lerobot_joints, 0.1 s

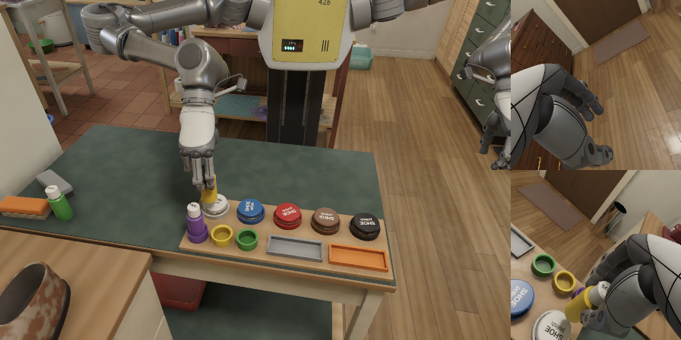R joints 66 68 -68 119 49 -70 73, 672 -248 933, 1 -1 -100, 100 0 1, 27, tips 15 28 134, 25 71 135, 6 72 135, -11 47 60. L joints 98 96 -122 131 41 -43 84, 565 401 922, 0 0 -100, -100 -8 0, 42, tips 14 -21 135, 25 -80 135, 7 -80 135, -12 -81 131. Torso joints 647. Base. Camera 1193 -137 1376, -78 -2 -63, -2 100 0
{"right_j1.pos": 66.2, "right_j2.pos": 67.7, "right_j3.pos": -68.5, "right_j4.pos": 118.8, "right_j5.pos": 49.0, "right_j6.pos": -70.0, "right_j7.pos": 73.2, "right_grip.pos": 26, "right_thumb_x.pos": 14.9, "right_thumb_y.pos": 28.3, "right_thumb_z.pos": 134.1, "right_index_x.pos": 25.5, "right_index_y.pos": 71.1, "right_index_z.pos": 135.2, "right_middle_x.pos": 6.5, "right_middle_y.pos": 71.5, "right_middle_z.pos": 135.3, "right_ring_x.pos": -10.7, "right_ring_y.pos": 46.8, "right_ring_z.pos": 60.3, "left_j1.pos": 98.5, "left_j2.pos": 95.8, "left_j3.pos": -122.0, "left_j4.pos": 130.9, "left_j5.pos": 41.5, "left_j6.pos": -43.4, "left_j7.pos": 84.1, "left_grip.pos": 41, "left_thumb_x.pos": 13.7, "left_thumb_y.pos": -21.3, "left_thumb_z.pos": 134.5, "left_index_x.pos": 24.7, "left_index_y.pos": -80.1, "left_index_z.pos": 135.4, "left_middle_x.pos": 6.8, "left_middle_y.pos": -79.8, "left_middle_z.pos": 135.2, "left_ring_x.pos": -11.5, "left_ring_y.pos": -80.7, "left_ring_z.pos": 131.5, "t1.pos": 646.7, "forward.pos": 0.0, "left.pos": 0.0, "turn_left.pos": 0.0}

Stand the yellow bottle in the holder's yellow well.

{"right_j1.pos": 67.4, "right_j2.pos": 63.2, "right_j3.pos": -68.9, "right_j4.pos": 114.7, "right_j5.pos": 48.7, "right_j6.pos": -70.4, "right_j7.pos": 72.6, "right_grip.pos": 11, "right_thumb_x.pos": 13.9, "right_thumb_y.pos": 44.3, "right_thumb_z.pos": 130.1, "right_index_x.pos": 24.0, "right_index_y.pos": 64.0, "right_index_z.pos": 133.3, "right_middle_x.pos": 6.3, "right_middle_y.pos": 63.1, "right_middle_z.pos": 132.4, "right_ring_x.pos": -10.7, "right_ring_y.pos": 46.1, "right_ring_z.pos": 60.6, "left_j1.pos": 98.4, "left_j2.pos": 95.8, "left_j3.pos": -122.0, "left_j4.pos": 130.9, "left_j5.pos": 41.5, "left_j6.pos": -43.4, "left_j7.pos": 84.1, "left_grip.pos": 41, "left_thumb_x.pos": 13.3, "left_thumb_y.pos": -21.2, "left_thumb_z.pos": 134.5, "left_index_x.pos": 24.6, "left_index_y.pos": -79.5, "left_index_z.pos": 135.4, "left_middle_x.pos": 6.7, "left_middle_y.pos": -79.7, "left_middle_z.pos": 135.2, "left_ring_x.pos": -11.5, "left_ring_y.pos": -81.3, "left_ring_z.pos": 131.4, "t1.pos": 647.0, "forward.pos": 0.0, "left.pos": 0.0, "turn_left.pos": 0.0}
